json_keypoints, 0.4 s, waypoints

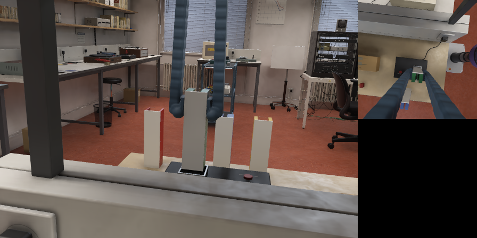R 195 -700 1082, 0 0 -100, 0 100 0, 45. Camera -452 -796 1223, 95 19 -25, 21 -98 4
{"arm": {"points": [195.4, -700.4, 1201.7, 195.3, -732.6, 1081.7, 195.3, -667.6, 1081.8]}}

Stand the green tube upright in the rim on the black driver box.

{"arm": {"points": [195.1, -699.3, 1192.1, 194.8, -725.8, 1072.0, 194.8, -672.3, 1072.1]}}
